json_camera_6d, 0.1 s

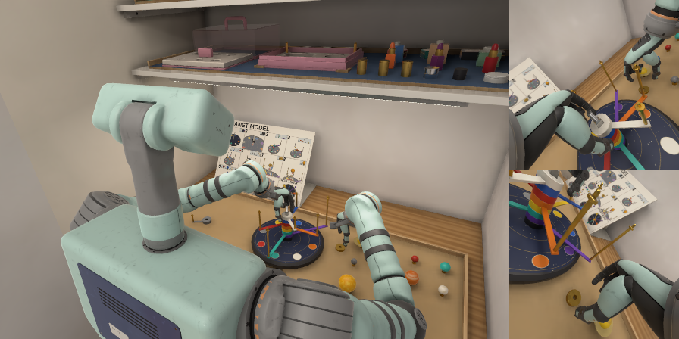R 277 211 1000, 6 88 47, -4 -47 88, 30, tips 13 10 104, 13 69 105, 5 36 63. L 101 142 1011, 24 91 33, -65 41 -64, 33, tips 13 -8 104, 12 -70 105, 6 -37 59. Base. Camera 737, -6 -88 -48
{"right": {"position": [0.277, 0.211, 1.000], "rotation": [-0.998, 0.070, -0.010, -0.042, -0.472, 0.881], "gripper": 0.030, "thumb": [0.013, 0.010, 0.104], "index": [0.013, 0.069, 0.105], "middle": [0.005, 0.036, 0.063]}, "left": {"position": [0.101, 0.142, 1.011], "rotation": [0.720, 0.064, -0.691, -0.651, 0.408, -0.641], "gripper": 0.033, "thumb": [0.013, -0.008, 0.104], "index": [0.012, -0.070, 0.105], "middle": [0.006, -0.037, 0.059]}, "base": [0.000, 0.000, 0.000]}

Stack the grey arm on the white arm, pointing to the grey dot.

{"right": {"position": [0.277, 0.211, 1.000], "rotation": [-0.998, 0.070, -0.010, -0.042, -0.472, 0.881], "gripper": 0.030, "thumb": [0.013, 0.010, 0.104], "index": [0.013, 0.069, 0.105], "middle": [0.005, 0.036, 0.063]}, "left": {"position": [0.101, 0.142, 1.011], "rotation": [0.720, 0.064, -0.691, -0.651, 0.408, -0.641], "gripper": 0.032, "thumb": [0.012, -0.008, 0.104], "index": [0.012, -0.070, 0.105], "middle": [0.006, -0.036, 0.062]}, "base": [0.000, 0.000, 0.000]}
